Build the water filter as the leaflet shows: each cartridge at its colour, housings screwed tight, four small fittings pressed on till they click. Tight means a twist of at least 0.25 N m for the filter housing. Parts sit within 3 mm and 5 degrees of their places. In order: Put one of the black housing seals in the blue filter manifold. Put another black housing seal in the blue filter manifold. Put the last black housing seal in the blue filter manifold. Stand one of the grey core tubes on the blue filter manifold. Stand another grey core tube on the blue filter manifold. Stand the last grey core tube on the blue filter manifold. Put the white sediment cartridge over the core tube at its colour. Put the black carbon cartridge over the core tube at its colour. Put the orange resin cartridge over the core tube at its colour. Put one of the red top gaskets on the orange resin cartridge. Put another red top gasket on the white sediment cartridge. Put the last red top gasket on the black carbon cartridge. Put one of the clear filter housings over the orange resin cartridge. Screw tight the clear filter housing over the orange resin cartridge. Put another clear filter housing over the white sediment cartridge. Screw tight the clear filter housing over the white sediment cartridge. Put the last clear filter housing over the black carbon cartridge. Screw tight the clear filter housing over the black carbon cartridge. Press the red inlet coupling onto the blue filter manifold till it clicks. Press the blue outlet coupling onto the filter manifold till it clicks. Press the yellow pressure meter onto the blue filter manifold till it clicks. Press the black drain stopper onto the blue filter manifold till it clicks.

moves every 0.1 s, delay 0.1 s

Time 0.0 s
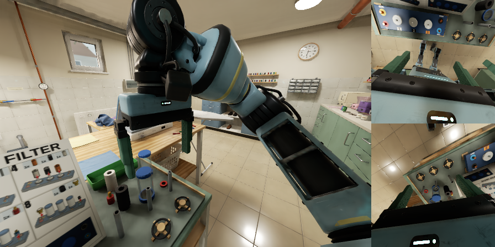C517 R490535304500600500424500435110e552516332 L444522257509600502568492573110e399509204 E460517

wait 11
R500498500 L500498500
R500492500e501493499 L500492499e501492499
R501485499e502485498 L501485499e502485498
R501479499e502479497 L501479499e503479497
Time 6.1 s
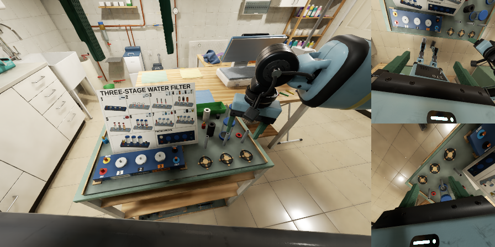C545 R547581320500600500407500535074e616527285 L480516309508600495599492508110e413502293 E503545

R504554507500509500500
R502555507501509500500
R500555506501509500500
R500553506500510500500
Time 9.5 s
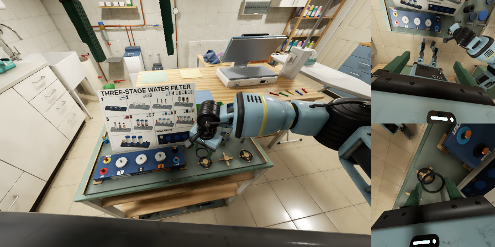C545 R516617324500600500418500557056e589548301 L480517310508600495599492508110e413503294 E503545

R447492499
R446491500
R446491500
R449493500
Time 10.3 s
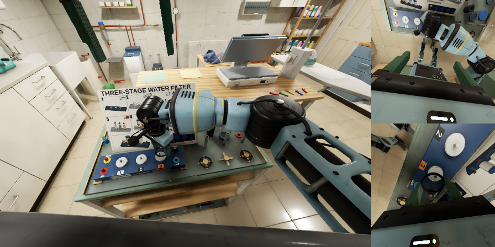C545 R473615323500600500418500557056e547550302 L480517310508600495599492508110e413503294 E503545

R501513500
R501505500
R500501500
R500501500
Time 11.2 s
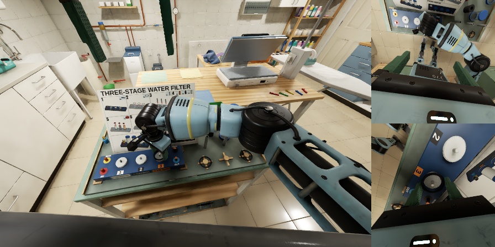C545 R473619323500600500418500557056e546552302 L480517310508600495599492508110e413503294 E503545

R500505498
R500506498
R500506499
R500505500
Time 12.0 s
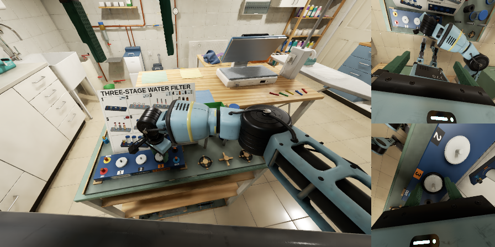C545 R473623323499600501418499557056e547554302 L480517310508600495599492508110e413503294 E503545

hold
R500500500500500500500
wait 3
R500500500500500500514
R500500500500500500512
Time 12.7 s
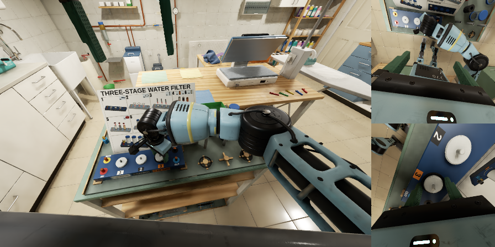C545 R473624323499600501418499557056e547555302 L480517310508600495599492508110e413503294 E503545

hold
hold
hold
R500494500
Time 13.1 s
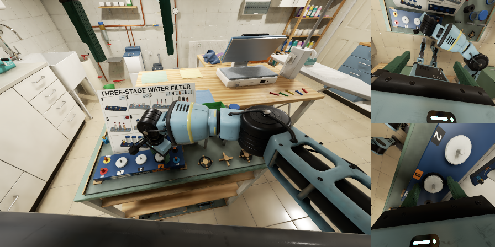C545 R473624323499600501418499557068e547555302 L480517310508600495599492508110e413503294 E503545

R501484500500500499507
R508475501
R518471500
R531475500
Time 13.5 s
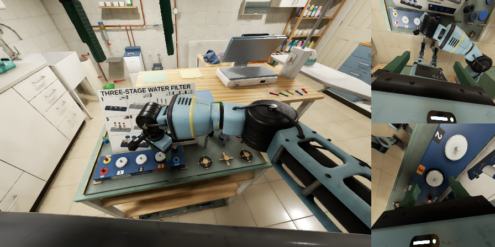C545 R477614323500600501418500557075e551549303 L480517310508600495599492508110e413503294 E503545

R544485499
R551496498
R552504497
R551508497
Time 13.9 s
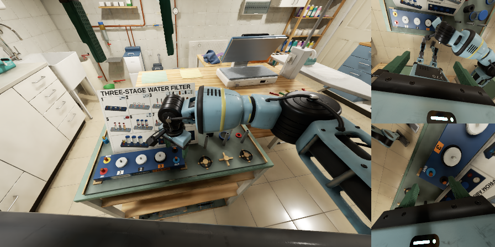C545 R494611322500600501418499557075e566546305 L480517310508600495599492508110e413503294 E503545

R550510497
R550514497
R549518497
R538520497
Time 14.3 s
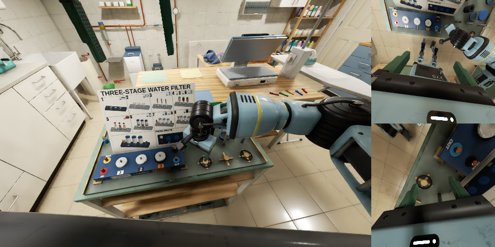C545 R516616321500600501418499557075e587548302 L480517310508600495599492508110e413503294 E503545

R522520498
R507516498
R501508499
R500502500
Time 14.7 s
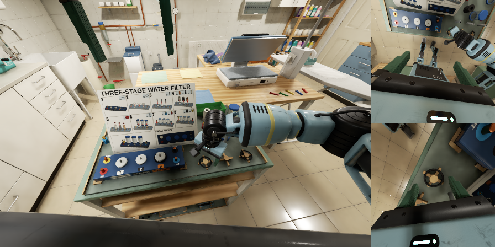C545 R524623320500600501418500557075e596552298 L480517310508600495599492508110e413503294 E503545

hold
hold
hold
R499502500
R498508500
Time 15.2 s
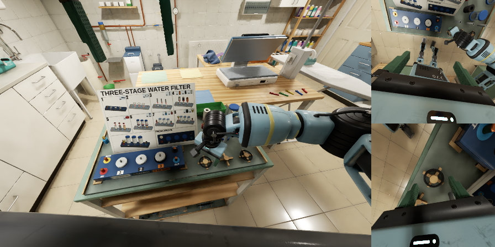C545 R524624321500600501418500557075e596552298 L480517310508600495599492508110e413503294 E503545

R498514500
R499514500
R499511500
R499507500
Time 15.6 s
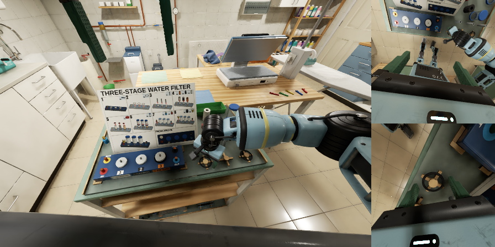C545 R524629320500600500418500557075e595555298 L480517310508600495599492508110e413503294 E503545

R500504500
hold
hold
R500500500500500500472
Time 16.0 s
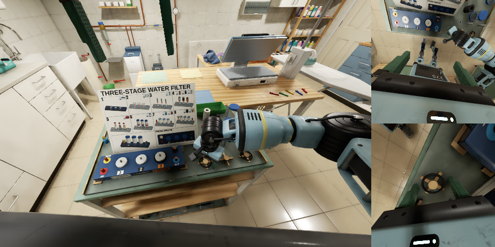C545 R524630320500600501418500557075e595556298 L480517310508600495599492508110e413503294 E503545

hold
hold
hold
hold
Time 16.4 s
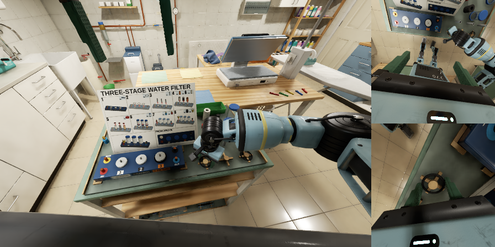C545 R524630320500600501418500557056e595556298 L480517310508600495599492508110e413503294 E503545

hold
R498493500
R496485499e499489502
R491477496
R485471492
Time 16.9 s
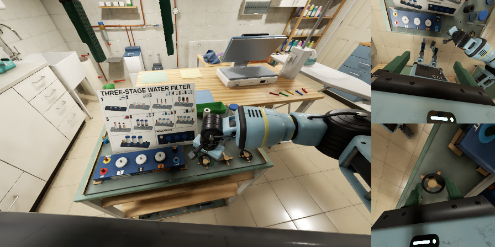C545 R522626320500600501418500557056e594554299 L480517310508600495599492508110e413503294 E503545

R478465491
R475462492
R474462494
R476464495
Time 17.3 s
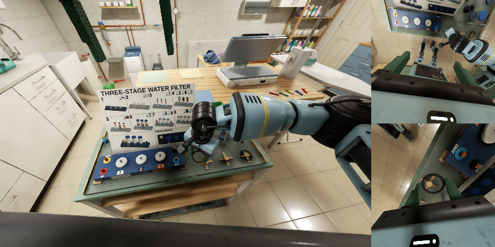C545 R513611316500600501418500557056e589547301 L480517310508600495599492508110e413503294 E503545

R480470495
R486479496
R493489498
hold
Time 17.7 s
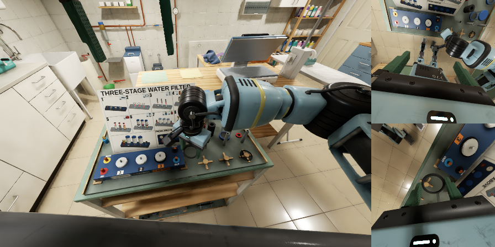C545 R506599315500600501418500557056e582540303 L480517310508600495599492508110e413503294 E503545

hold
hold
B500500501
B502501508
B505502522
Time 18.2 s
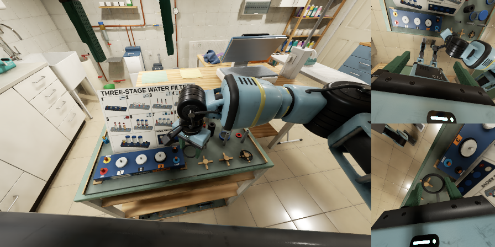C545 R505599315500600501418500557056e581540303 L480517310508600495599492508110e413503294 E503545

B508503537
B510505551
B512506562
B514507569
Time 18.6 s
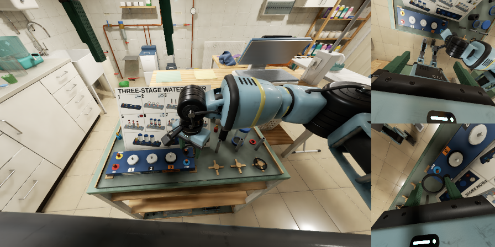C545 R505599315500600500418500557056e583540300 L480517310508600495599493508110e415503295 E503545

B514507572
B514507571
B513506567
B512505559
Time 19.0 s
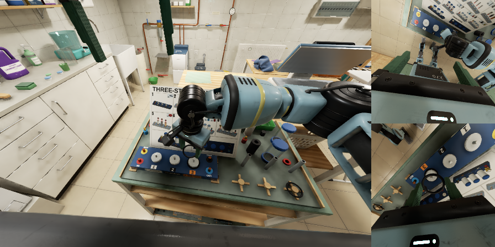C545 R505599315500600500418500557056e584540300 L480517310508600495599492508110e415503295 E503545

B510504548
B507503533
R500500499500500501500 B503502518
hold
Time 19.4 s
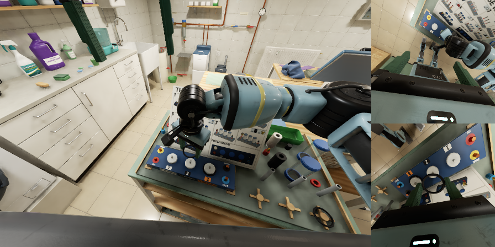C545 R505599314500600500418500557056e582540302 L480517310508600495599492508110e414503294 E503545

hold
hold
hold
R500500501
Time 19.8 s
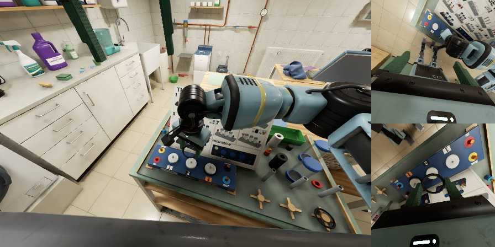C545 R505599314500600500418499557056e581540303 L480517310508600495599492508110e413503294 E503545

hold
hold
hold
hold
R496504501500504500500
